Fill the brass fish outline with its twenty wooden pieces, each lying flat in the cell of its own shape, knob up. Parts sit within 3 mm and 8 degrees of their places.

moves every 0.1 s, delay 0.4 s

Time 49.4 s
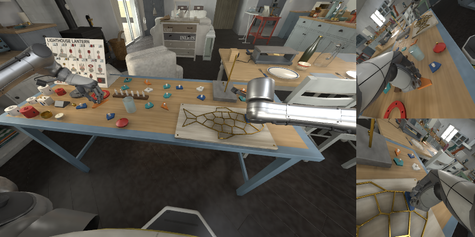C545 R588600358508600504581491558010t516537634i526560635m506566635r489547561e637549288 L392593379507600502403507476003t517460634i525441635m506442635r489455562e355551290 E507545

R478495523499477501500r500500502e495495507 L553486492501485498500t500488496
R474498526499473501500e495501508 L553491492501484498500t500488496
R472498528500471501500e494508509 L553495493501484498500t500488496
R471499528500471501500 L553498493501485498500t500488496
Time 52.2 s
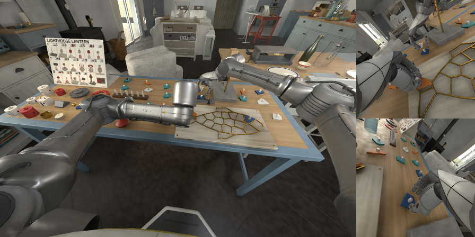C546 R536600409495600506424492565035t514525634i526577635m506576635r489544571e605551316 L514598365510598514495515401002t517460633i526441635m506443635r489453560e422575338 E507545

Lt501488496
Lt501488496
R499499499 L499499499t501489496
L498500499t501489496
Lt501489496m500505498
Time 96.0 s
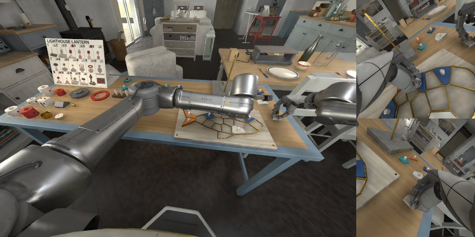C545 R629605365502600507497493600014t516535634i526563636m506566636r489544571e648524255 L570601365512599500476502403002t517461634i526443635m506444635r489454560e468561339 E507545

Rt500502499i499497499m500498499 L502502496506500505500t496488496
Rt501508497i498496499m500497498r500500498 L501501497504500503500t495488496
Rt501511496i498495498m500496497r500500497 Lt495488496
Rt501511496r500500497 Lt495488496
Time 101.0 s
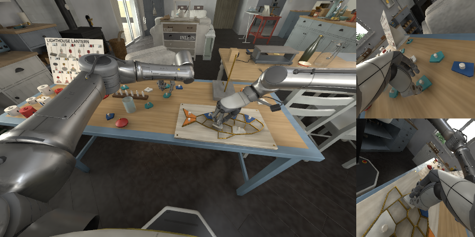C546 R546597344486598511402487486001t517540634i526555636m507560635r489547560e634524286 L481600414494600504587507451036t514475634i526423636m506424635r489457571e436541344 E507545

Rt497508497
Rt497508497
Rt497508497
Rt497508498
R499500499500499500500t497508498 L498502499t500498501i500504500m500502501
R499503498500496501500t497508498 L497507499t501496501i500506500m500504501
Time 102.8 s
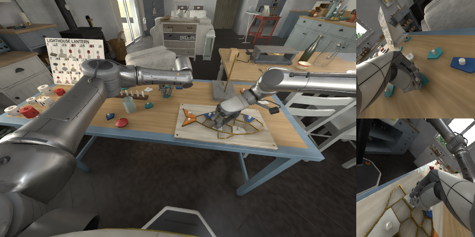C545 R547600343484598508403486482001t517541634i526555635m507561635r489547560e635527287 L480605415494600504587507451010t516465635i526439636m506439636r489457571e436545344 E507545

R499500499t496508497 Lt501492497i499506498m500506498r500500499
Rt496508497 Lt501488495i498509497m500509496r500500497
Rt496508498 Lt501485494i498509497
R499499499t498504499i500499500m500496499 L499499499t501485495r500500497
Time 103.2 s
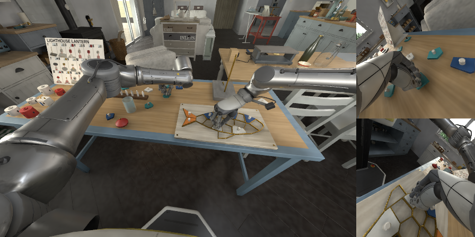C545 R546602344490600500402491483001t517541634i526556635m506560635r489547560e631526291 L480605415494600504587507451006t517461635i526439636m506440635r489457571e436545344 E507545

Rt500501500i500499500m500499500 L499495499t501485495r500500497
Rt500499500i500501500m500501500 L500488498500502500500t501485495m499507497r500500497
R499499499 L502481496500505500500t501485495r500500497
Rt500499500i500502500m500501500 L505479493499510500500t501485495r500499497e494486499
R499498499t500498500m500501500 L507480490499515500500t501485495r500499497e488485498
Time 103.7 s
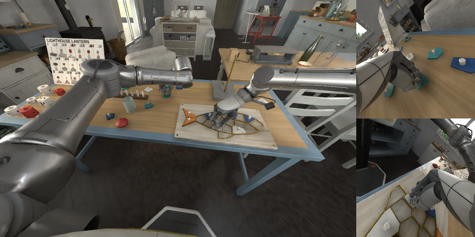C546 R546602344491600500402491483001t517541634i526556635m506560635r489547560e631526292 L480605415494600504587507451003t517461634i526441635m507442635r489456568e436545344 E507545

R499496499t499495500i500505500m500504500 L510482486498520499500t501485495r500499497e483486497
R499493499t498490500i500513500m500509499r500498505 L513483483498524499500t501485495r500499497e480488496
R501488501499501500500t498489500i500517500m501512499r500497507 L514486482498527499500t501485495e478489495
R505482506499505500500t498489500i499515500m501511500r500498508 L514490481498529498500t501486495i498508497r500499499
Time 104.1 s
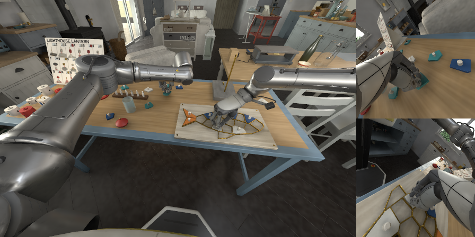C546 R546602344491600500402491483004t517540634i526557636m506562636r489547560e631526291 L481599413494600504582507444002t517460634i526441635m506443635r489456565e433541343 E507545

R510481513500510499500t499494500i499508500r500499506 L515494481498529498500t501486495m500505498r500499499
R517486520500515499500r500499504 L515497481498529498500t501486495
R524491527500520499500e503492493 L515499482499529498500t500486495
R530495533499524499500e502492494 L514500482499528498500t500486496
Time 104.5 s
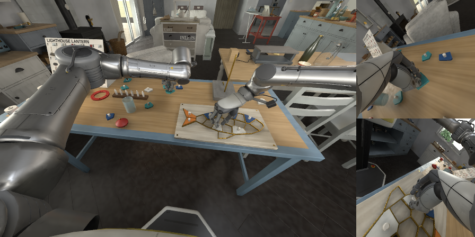C546 R547599344491600500402491483023t515531634i526569636m506570635r489545564e631524291 L487592407496600503558505419002t517460634i526441635m506444635r489455561e425534342 E507545

R533497536500527498500r500500501e501493495 L514500481499528498500t500486496
R535499537500528498500e500493496 L515500481499529497500t500486496
R535500538501529498500 L515499482499529497500t500486495i498509497
R534499539501529498500 L514499482499529497500t500486495
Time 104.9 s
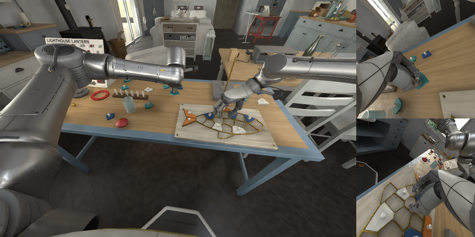C546 R556593354492600501401492509036t514525634i525576636m507577635r489543570e633520287 L495591398499600502513502401001t517460634i526441635m506444635r489454560e413534339 E507545

R534499538501528499500 L514499482500529497500t500486495e490501496
R534499538501528499500 L515499482500528497500t500487495
R534499538502529499500e486487512 L515499481500528497500t501486495i497507497m500505497
R534499538502529499500 L515500481500529497500t501486495
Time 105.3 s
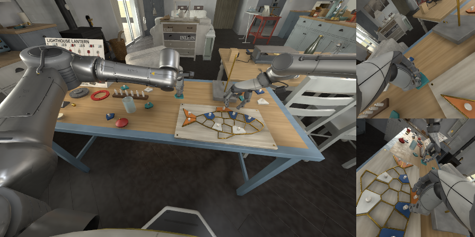C546 R569592369494600502411494544036t514525634i525576636m507577635r489543571e633517285 L501591391502600501476501403001t517460635i526441635m506444635r489454560e408534337 E507545

R531499537502527498500 L514499482500529497500t501486495
R528501533502525498500 L514499483501529497500t501486495i498509497
R524503528502521499500e478492520 L515499482501528497500t501486495
R519506521502516499500e482498518 L515499481501528497500t501486496
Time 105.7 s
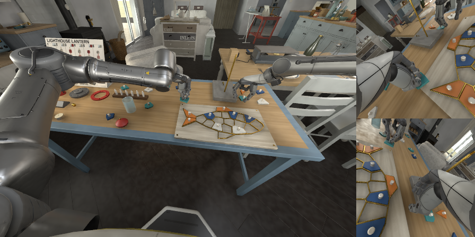C546 R586592388496600504441494581036t514525634i525576636m507577635r489543571e628512289 L508591382505600500434503425001t517459634i526440636m506444635r489454560e404534335 E507545

R514510515502511499500e489506514 L516498482501529497500t501486496
R508513509501507499500e496513511 L516499482501529497500t501486496
R504513505501505499500e501516507 L516499482502528497500t501486495
R501509502e502514505 L515499481502528497500t501487495
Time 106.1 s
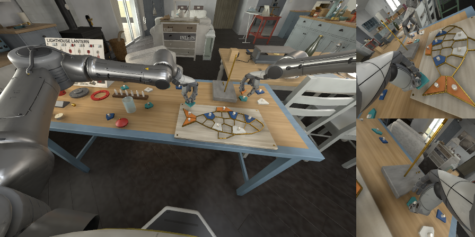C546 R598594402499600506472494596036t514525634i525576636m507577635r489543571e621509296 L515591374508600499409507460001t517459634i527440636m507444635r489454560e405533336 E507545

R500505499e502510503 L515499481502529498500t501487495
L515499481502529497500t501487495
L516499481502529497500t501487495
L515500481502528498500t501487496
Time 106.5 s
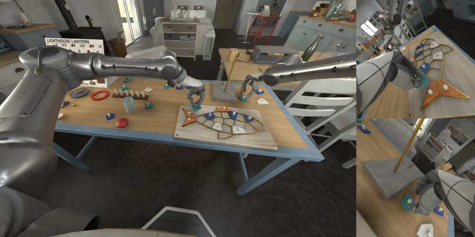C546 R601599406500600507481493598036t514525634i525576636m507577635r489543571e620513298 L521591368511599498401511496001t517459634i527440636m507444635r489454560e409535338 E507545

L515499481502527498500t501487496
L514500483502525498500t501487496
L511501486502521498500t501487495
L508503489502516498500t501487495
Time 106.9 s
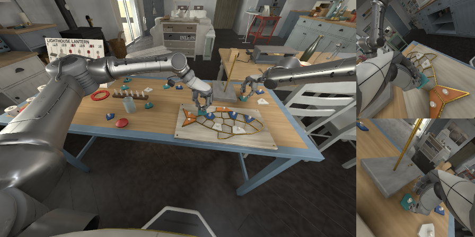C546 R602600406500600507481493598036t514525634i525576636m507577635r489543571e621515298 L528591360514599497409514538001t517459634i527440636m507444634r489454560e418543341 E507545

L505505491501512499500t501487495e515506501
L503509494501507499500t501487495e512505501
L502511496501504500500t501487495m500504498
L500511499t501487495
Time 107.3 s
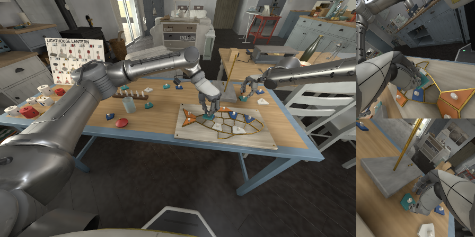C546 R601600406500600507481493598036t514525634i525576636m507577635r489543571e621515298 L534591353515599495429514569000t517459634i527440636m507444634r489454560e430548343 E507545

L499508500500500500500t501487495
L499505499t501487495
L499502499t501487495
L499501499t501487495
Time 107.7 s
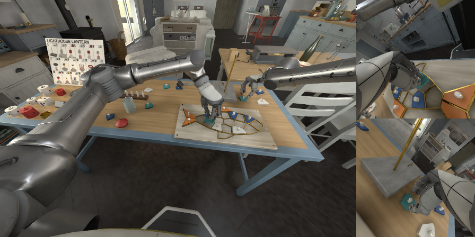C546 R601600406500600507481493598036t514525634i525576636m507577635r489543571e621515298 L536596351516599495439514578000t517459634i527440636m507444634r489454560e435551344 E507545

Lt501487496
Lt501487496
Lt501487496
R498502499t501503500i500496500m500497500 L499500499499500500500t501487495
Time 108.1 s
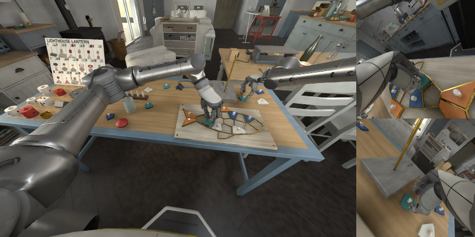C546 R601600406500600507481493598036t514525634i525576636m507577635r489543571e621515298 L536598351516599495439514578000t517459634i527440636m507444634r489454560e435552343 E507545

R498508499t501505500i500495500m500495500 L499502501497501501500t501487495
R498511499t501505500i500495500m500495500e501514505 L499504501496502501500t501487495
R498509499t501504500i500494500m500495500e503515503 L499504500t501487495
R499506499t501504500i500495500m500495500e503513502 L499503499t501487496
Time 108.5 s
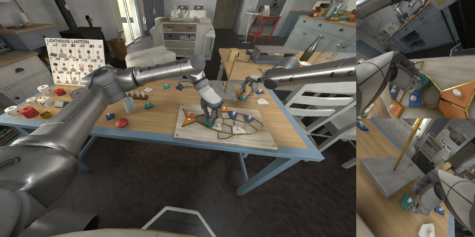C546 R601600406500600507481493598036t514525634i525576636m507577635r489543571e621515298 L536598351516599495439514578000t517459634i527440636m507444634r489454560e435552343 E507545

R499502498t501504500i500494500m500495500 L498502499500500500500t501487496
R499501498i500494500m500495500 L496501499t501487496i497510496
Rt501504500i500494500m500495500 L496500499t501487495
R498500499t501504500i500494500m500495500 L497500499500500501500t501487495
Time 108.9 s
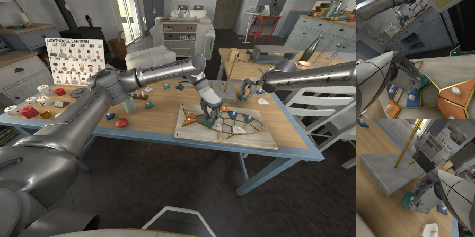C546 R601604406500600507481493598025t515530634i525571636m507571635r489543571e622518298 L536600351515598490440517578000t517459634i527440636m507444634r489454560e437554343 E507545

Rt501504500i500494500m500495500 L499502499499500505500t501489496i497509497m500503499
Rt501505500i500494500m500495500 L501502499499500508500t501488496
Rt501505500i500498499m500494500 L502503499500500508500t501487496
Rt501505500m500494500 L502502498500500507500t501487496i498510496
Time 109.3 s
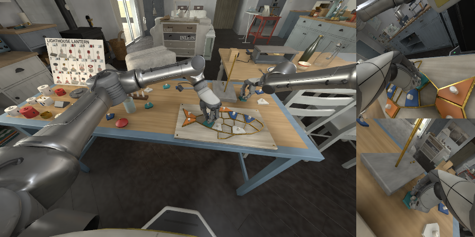C546 R601605406500600507481493598013t516534634i525562636m507564636r489543571e623520298 L535601351515598490440517578000t517459634i527440636m507444634r489454560e436554344 E507545

Rt500503499i499495499m500499499 Lt501487496
Rt501508497i499492498m500497497r500500498 Lt501487496
Rt501513495i498490497m499495496r500500497 Lt501487495
Rt501515495m499493496r500500497 Lt501487495
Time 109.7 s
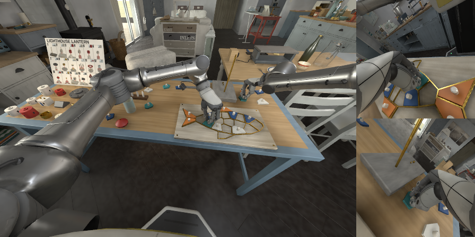C546 R601605406500600507481493598006t516537635i526559636m507559636r489543571e623520298 L536602351506599489439512578001t517459634i526440636m507444635r489454560e441553344 E507545

Rt501515495r500500497 Lt500493498i498505498m500502499
Rt501514496i498492497r500500497 Lt500499500i500501500m500501500
Rt501514496r500500497 Lt500501500i500499500m500499500
Rt501514496r500500497 L499499499
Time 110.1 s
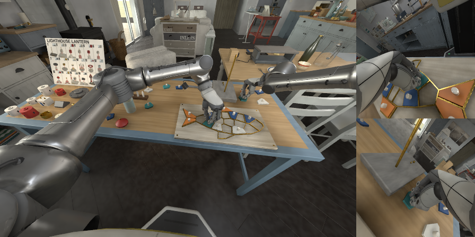C546 R601605406500600507481493598003t517539634i526556636m507558635r489543569e623520298 L536602351503599489439510578000t517459634i527440636m507444635r489454560e443552344 E507545

Rt501513495i497492497r500501497 Lt500501500i500499500m500498500
Rt501513496r500501497 Lt500501500i500499500m500498500
R499497499t501513496r500501497 L498497499t499505500i500496499m500494500
R498494498t501513496i497491497r500501498 L498493499t498510500i499491499m500487500r500502505
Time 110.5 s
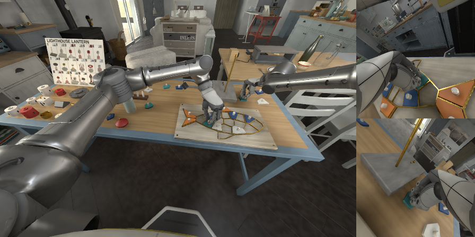C546 R601605406500600507481493598002t517539634i527556636m506558635r489543566e623520298 L536602351503599489439510578002t517460634i527439636m507444635r489454560e442552344 E507545

R496488496500502500500t501513496 L495487498500498500500t498514500i499488499m500482501r500503507e495493500
R493482492500506501500t501513495r500502499e500495501 L489482497500495500500t498512500i499489500m500485501r500502509e486487500
R489479485500511501500t501513495e504489490 L478480495501490501500t499507500m500492501r500501506
R484480477500517500500t501513495 L467481494501484501500t500502500r500500504
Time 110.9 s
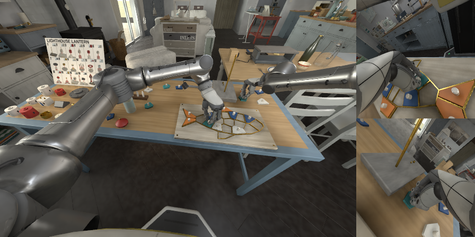C546 R601605406500600507481493598001t517540634i526557636m506558635r489545562e623519298 L536601351503599489439510578008t516462634i527436636m506440634r489454560e442551344 E507545

R478480470501523501500t501513496 L456482493501479501500r500500502
R473483465501528502500t501513496 L447487493501475502500
R470486462501531502500t501513496 L442490493501472502500r500500501e426481475
R469490461501532502500t501513496 L440494494500471502500e429478468
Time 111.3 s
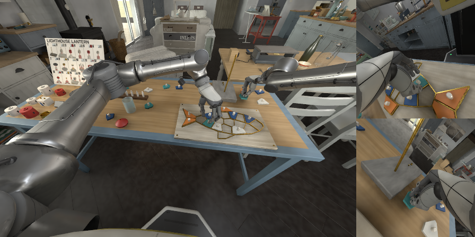C546 R598598401500600507494493600001t517540634i526557636m506557635r489546561e625514293 L529594350502600491430508571036t514475634i526424635m507424635r489457569e428544343 E507545

R470495460501532502500t501513496e485489511 L440497496500470502500
R471499460500532502500t501513496e480489517 L441499499501470502500
R471500461499532502500t501513496e475490522 L441499501501471502500
R470501461499532502500t501513496e472490524 L441499502501471501500
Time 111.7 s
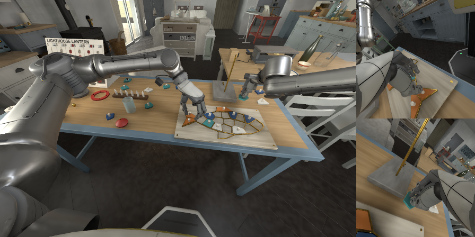C546 R587591387501600510536491593001t517540634i526557636m506557634r489547560e627512289 L507589348503600494408505539035t514475634i526424635m507424635r489457571e398535333 E507545

R471501461499530502500t501513496m500495498e469491524 L442499503502471501500
R474501464499528502500t501513496e470492522 L443500505502471501500
R478503470499524502500t501513495e473495520 L443500507501471501500
R483504477499518501500t501513495m500494497e478497516 L443500509501471501500
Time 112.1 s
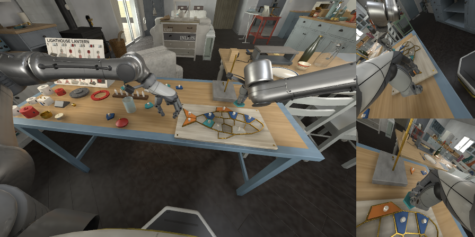C545 R575590371501599512575491566001t517540634i526557636m506557634r489547560e619507296 L481588348503600496400502495035t514475634i526424635m507424635r489457571e373528312 E507545

R488508483499513501500t501513495 L444500511502471501500
R493511488498509501500t501513495 L445500512502471501500
R497513492498505501500t501513495 L445500514502470500500
R499512496499502500500t501513496 L445501515502470500500
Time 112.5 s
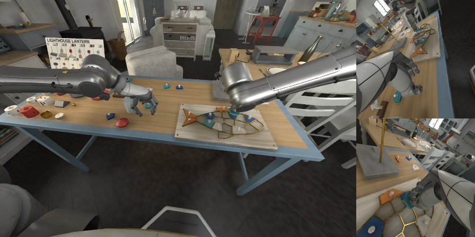C545 R566590359502599513593493536001t517540634i526557636m506558635r489547560e611504302 L460589350503600499409502458035t514475634i526424635m506424635r489457571e361525295 E507545

R500510498t501513496 L448503516502472500500
R501506499t501513496 L452506516502474500500
R501503499t501513496 L459510515502478500500
Rt501513495 L469513512501483500500
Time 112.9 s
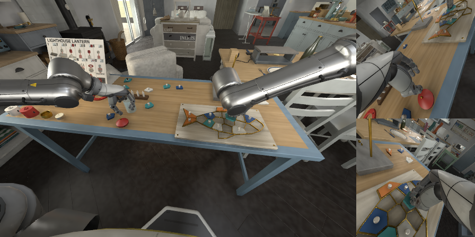C545 R562595353503599512597495522001t517540634i526557636m506557635r489547560e607506307 L432589357503600503441504419035t514475634i526424635m506424635r489457571e353522273 E507545

Rt501513495 L479515509501488500500
Rt501513495 L487517506501493501500
Rt501513496 L493514504501496501500
Rt501513496 L498509501
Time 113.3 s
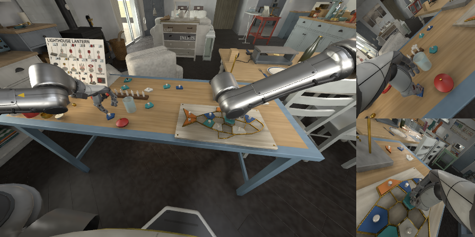C545 R562598353503599512597495522001t517540634i526557636m506557635r489547560e606508308 L412592364502600506473507404035t514475634i526424635m506424635r489457571e351522268 E507545

Rt501513496 L500505499
Rt501513496
Rt501513496
Rt501513496
